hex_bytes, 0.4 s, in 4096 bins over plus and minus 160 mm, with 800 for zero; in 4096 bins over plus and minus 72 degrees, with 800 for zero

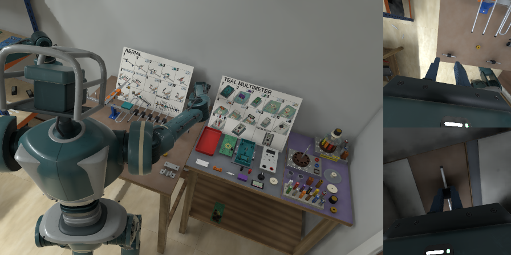R 156 1030 1167, 8 97 25, 95 0 -32, 17. L -521 775 968, 0 100 0, 91 0 -40, 36. Base. Camera 1056, 8 71 70, 99 -11 0

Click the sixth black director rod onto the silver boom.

7EE807752800800800EDE800800800800800800ACE800800800
